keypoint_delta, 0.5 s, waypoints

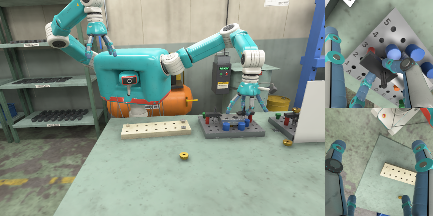R -271 75 863, 0 100 0, 93 0 -36, 126, tips 0 -73 123, 72 0 123, 0 72 123, -72 0 123. L 336 320 747, -1 100 -2, 1 -2 -100, 17, tips 0 16 122, 83 0 119, 0 -15 123, -75 0 122. Base. Camera 395, -1 36 93, 100 4 0

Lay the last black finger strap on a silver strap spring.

L500500500500500492500501509t500505500i501500500m500496500r500500500 B500500500
